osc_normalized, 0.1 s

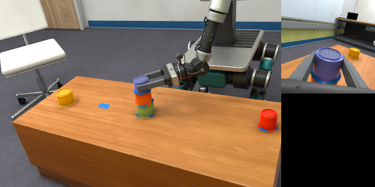R 632 -202 543, 56 -82 -11, -82 -57 2, 66. Camera 1547 406 1118, -72 -48 -50, -48 87 -15

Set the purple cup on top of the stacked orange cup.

[0.000, 0.000, 0.000, 0.000, 0.000, 0.000, 0.05]
